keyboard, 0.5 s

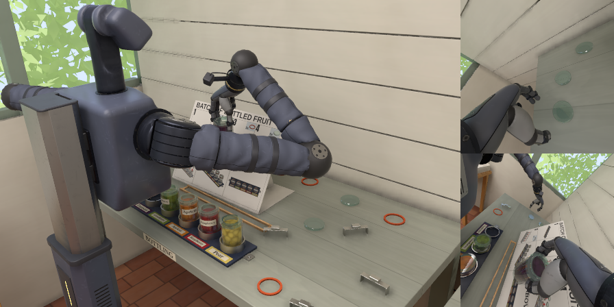R -45 422 1197, 0 100 1, -54 -1 84, 51, tips 15 13 124, 24 78 126, 6 78 125, -10 42 56, -22 42 51. L -410 608 1596, 0 100 0, -36 0 -93, 67, tips 15 -6 124, 24 -87 125, 7 -87 125, -10 -40 66, -21 -39 60. Base. Camera 700, -2 40 92, 100 6 0

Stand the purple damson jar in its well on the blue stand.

R> a115 f17 w14 q15 x14
